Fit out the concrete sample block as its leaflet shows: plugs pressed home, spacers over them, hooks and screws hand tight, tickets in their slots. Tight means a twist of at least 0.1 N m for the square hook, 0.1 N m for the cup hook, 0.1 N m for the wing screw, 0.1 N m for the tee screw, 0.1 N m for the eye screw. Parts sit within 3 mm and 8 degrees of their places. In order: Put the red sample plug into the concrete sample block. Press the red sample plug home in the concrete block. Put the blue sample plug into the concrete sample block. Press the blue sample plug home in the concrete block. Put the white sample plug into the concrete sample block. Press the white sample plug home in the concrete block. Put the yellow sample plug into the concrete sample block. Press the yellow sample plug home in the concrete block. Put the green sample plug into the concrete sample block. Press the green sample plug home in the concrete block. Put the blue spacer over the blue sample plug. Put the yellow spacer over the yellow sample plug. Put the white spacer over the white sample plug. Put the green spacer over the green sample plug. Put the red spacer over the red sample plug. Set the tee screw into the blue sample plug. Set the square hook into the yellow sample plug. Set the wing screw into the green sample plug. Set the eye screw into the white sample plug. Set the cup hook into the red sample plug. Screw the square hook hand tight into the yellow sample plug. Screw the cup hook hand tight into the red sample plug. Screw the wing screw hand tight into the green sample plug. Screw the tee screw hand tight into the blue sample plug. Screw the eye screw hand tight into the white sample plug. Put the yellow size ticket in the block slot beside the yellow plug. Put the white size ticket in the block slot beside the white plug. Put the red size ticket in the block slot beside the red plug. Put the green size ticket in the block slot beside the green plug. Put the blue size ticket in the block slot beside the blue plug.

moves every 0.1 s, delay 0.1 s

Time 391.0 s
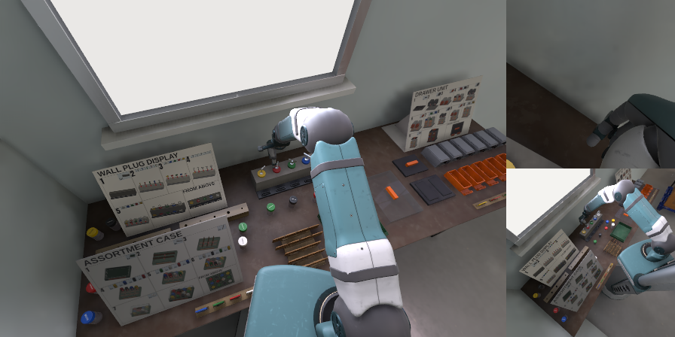C555 R519701404504596473486527595034t515513624i515580625m506543574e534580329

R501479502t500501500
R503483502t500499500
R504492504500501500500t500498500
R506499504
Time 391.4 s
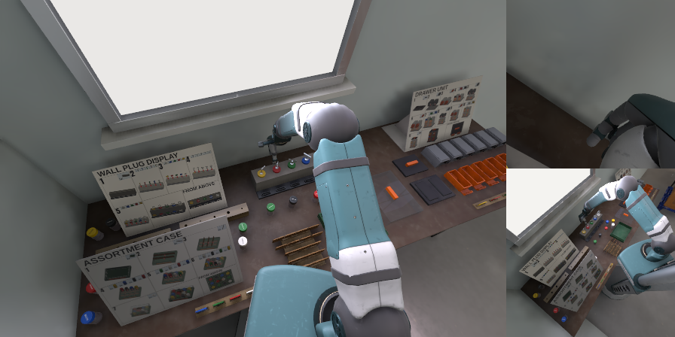C555 R520694405504597475486526596032t515515624i515580625m506543574e535576328

R510500503500502500500
R512500500500502500500
R512500496500502500500
R510501493500502500500t498499500
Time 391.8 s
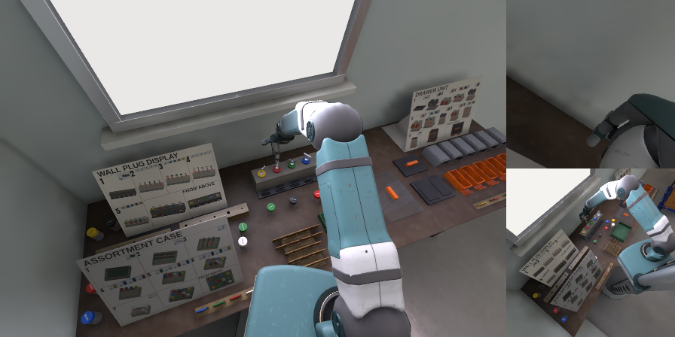C555 R524694406503597474489526596033t517514624i515580625m506543574e537575328

R507500490t498499500
R503500489
R499501489500499500500t499498500
R495501489t499496500
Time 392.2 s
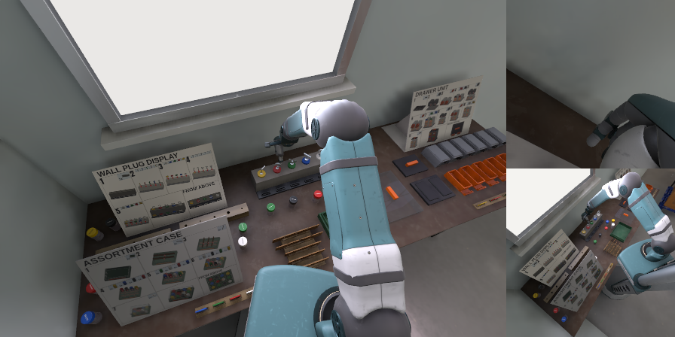C555 R526694402503597475490526596031t515516624i515580625m506543574e538573326

R490500491500498500500
R488500495500497500500
R487501499t502496500
R488501504500498500500t504498501
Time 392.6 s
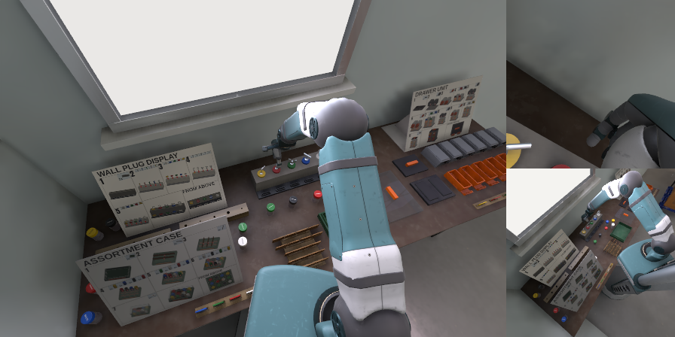C555 R522694399504597475487525596034t512513624i515580625m506543574e535572326

R491500508
R495500511t501502500
R499500512
R502500512500501500500t501505500
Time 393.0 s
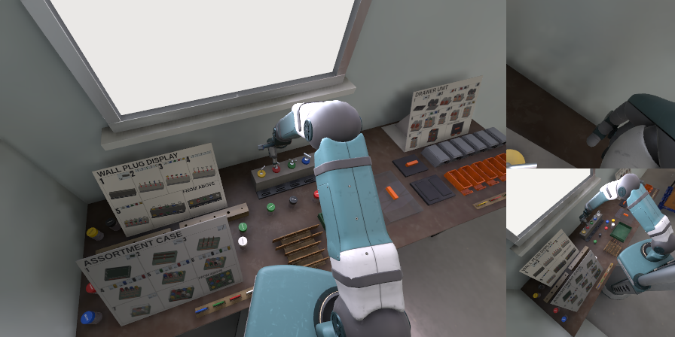C555 R519695403504597475486526596038t515509625i515580625m506543574e534575327

R507500510500502500500t501506500
R511501505500502500500t500503500
R513500501500502500500t499500500
R512500497500502500500
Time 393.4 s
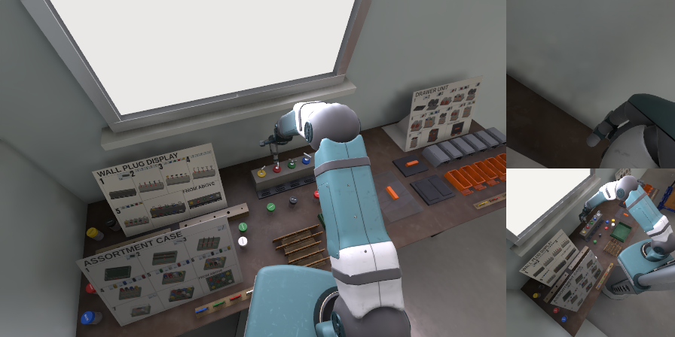C555 R522695406503597474488526596032t516514625i515580625m506543574e536576328

R510500494500502500500
R508500491
R504500489
R500501489
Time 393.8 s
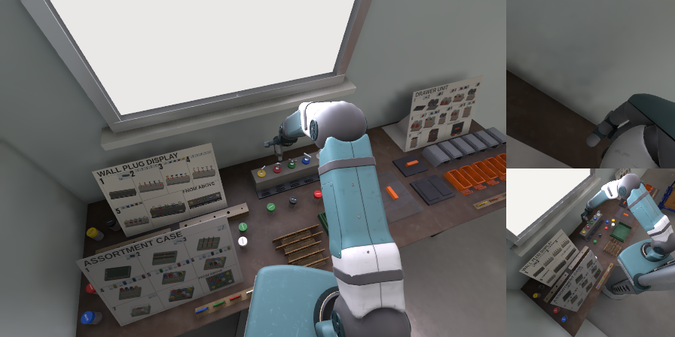C555 R526695403503597475490526596031t515516625i515580625m506543574e538574327

R496502490500499500500t500496500
R492502493500498500500
R489501496500498500500t501496500
R487501499500498500500
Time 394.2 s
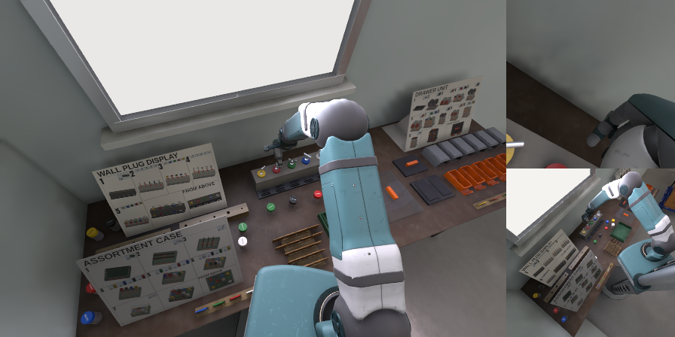C555 R524696400503597474488526596032t513515624i515580625m506543574e536572326

R487500503500498500500
R489499507500498500500t505499500
R493499510t502501500
R498500511
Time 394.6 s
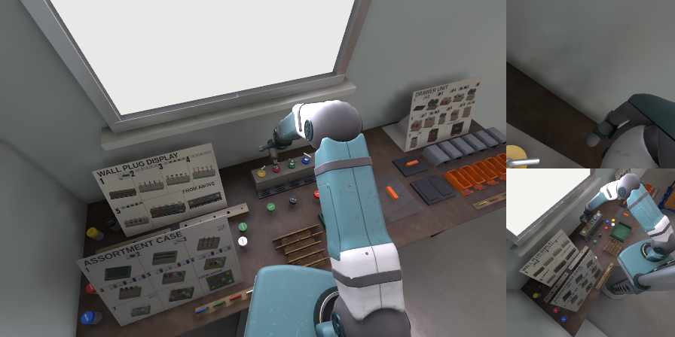C555 R519695401504597474486526596037t515510624i515580625m506543574e534574327

R502500511500501500500t501504500
R507500509500502500500t500503500
R511500506500502500500t499503500
R513500503500502500500t498502500
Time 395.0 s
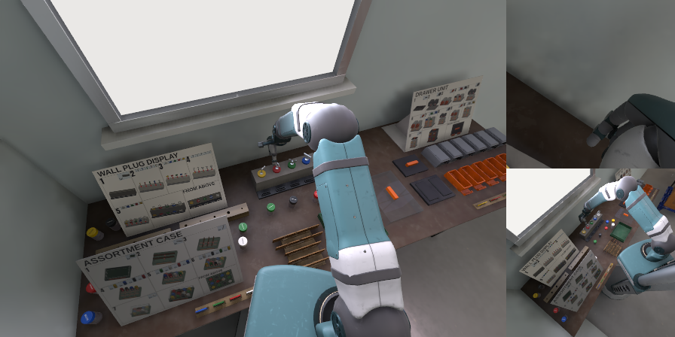C555 R521695405503597474487526596035t517512624i515580625m506543574e535577328

R513500500500502500500t497502500
R511500496
R508500491500501500500t498500500
R504500489t500499500
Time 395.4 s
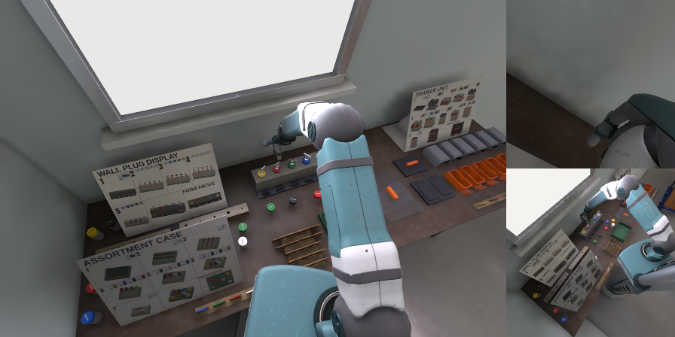C555 R525696405503597474490526596032t515515624i515580625m506543574e537575328

R501500488
R497501489500499500500
R492502490500498500500t501496500
R489501493500498500500t501496500
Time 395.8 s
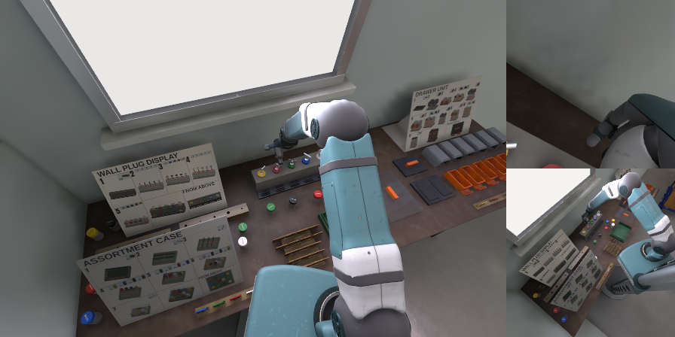C555 R525696400503597474489526596031t514516624i515580625m506543574e537573326

R488500497500498500500
R488500501500498500500t503497500
R489500505500498500500
R493500509t501500500
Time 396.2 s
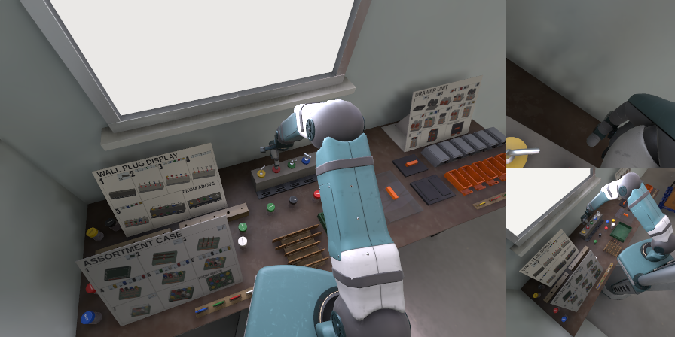C555 R520696400504597474486526596035t515512624i515580625m506543574e534574327

R497499511t500502500
R501499511
R505500511500501500500t500504500
R507501508500502500500
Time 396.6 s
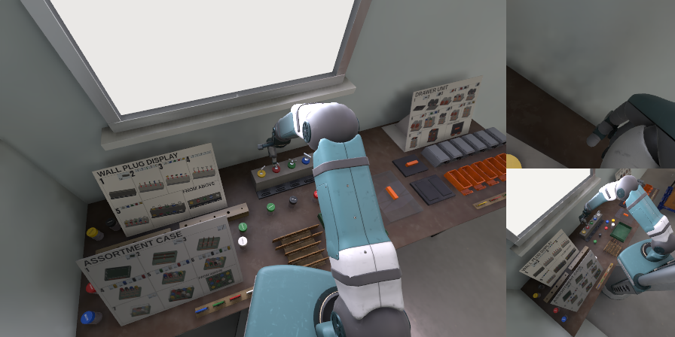C555 R520696404504597474486526596035t515512624i515580625m506543574e535576328

R507501504
R505501502
R503501501
R501501500t498501500
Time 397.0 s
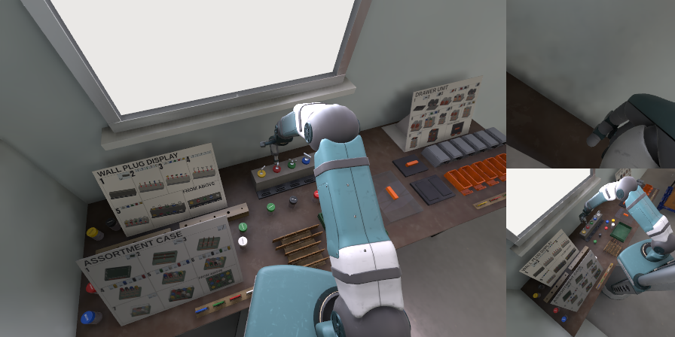C555 R522696406504597474487526596034t517513624i515580625m506543574e536577329

R497502499
R494504498
R492506496500499500500t499500500
R494507496
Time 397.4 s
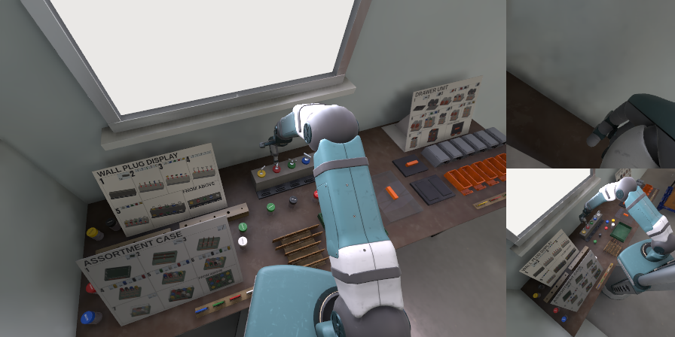C555 R520698405503597474487526596033t515514624i515580625m506543574e534578329

R497508497500499500500
R499507498
R500506499
R500505500
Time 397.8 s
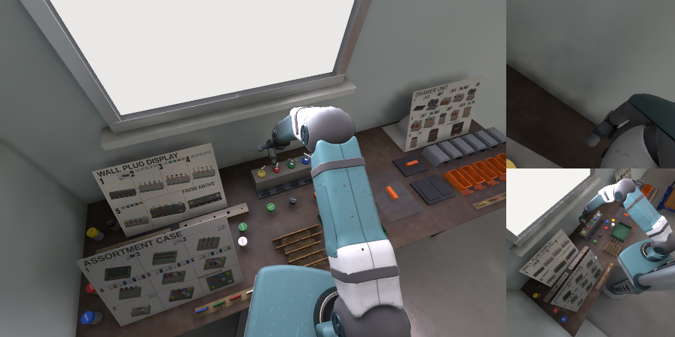C555 R519701404504597474486526596033t515514624i515580625m506543574e534580329

R500505500
Rt501500500
R501505499t501501500
hold
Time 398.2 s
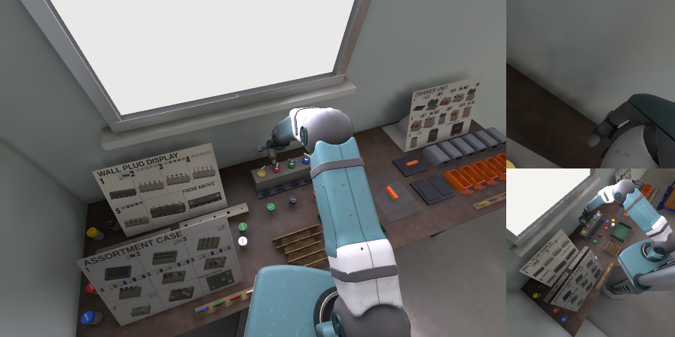C555 R519701405504596474486526595035t515512624i515580625m506543574e534581330

Rt501502500
hold
R500503498t501503501
R499500497t500503501
R499493498
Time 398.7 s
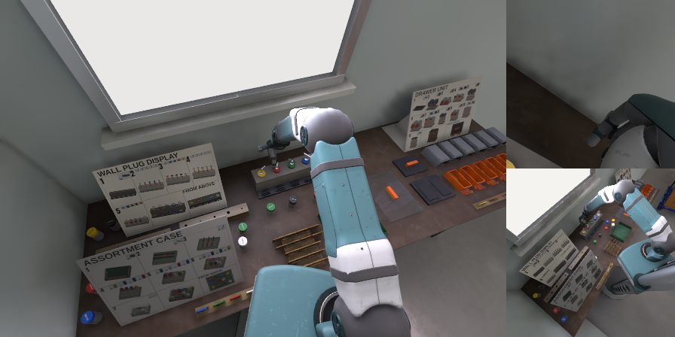C555 R519701404504596474486527595034t515513624i515580625m506543574e534580330

R499485499
R499477499502499500500t500499500
R500473497503497499500
R502476492506493498500
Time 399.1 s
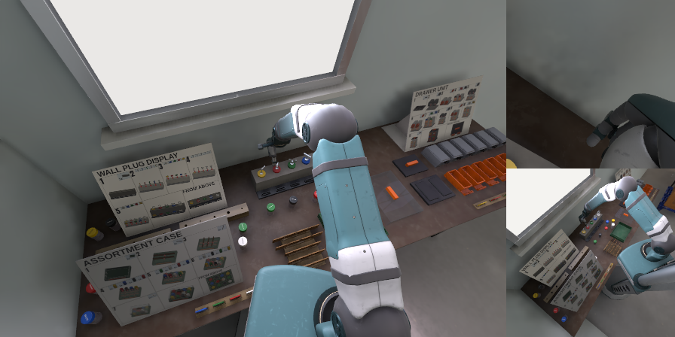C555 R519694404504597476485525596033t515514625i515580625m506543574e534573326

R506484484512488496500
R509491478515485494500
R510493477515486493500
R509495481513488494500
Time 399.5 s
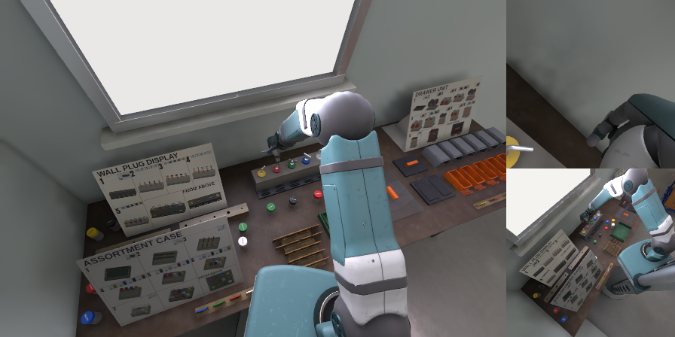C555 R522687397514599495468509594033t515514625i515580625m506543574e535562319

R507497487509492495500
R504498492505495497500
hold
hold
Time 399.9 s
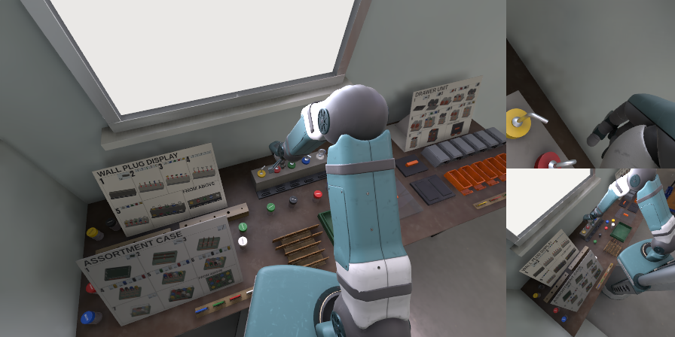C555 R525686393520597510459500591033t515514625i515580625m506543574e536559317

hold
R499501506496504502500
R497502512492507504500
R493503518488511506500
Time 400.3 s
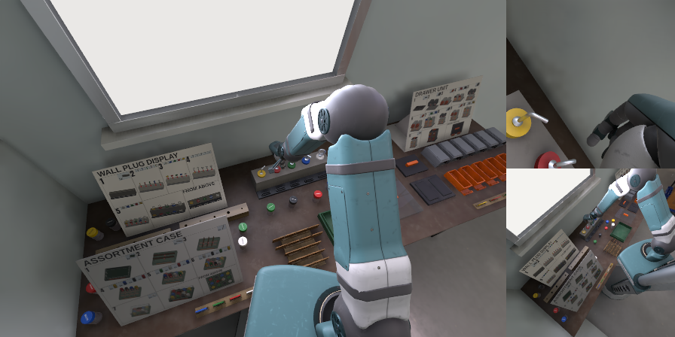C555 R524686394518598505462503592033t515514625i515580625m506543574e536560319

R490504521485514507500
R490506521484515506500
R492509517486514505500
R495517510491510503500
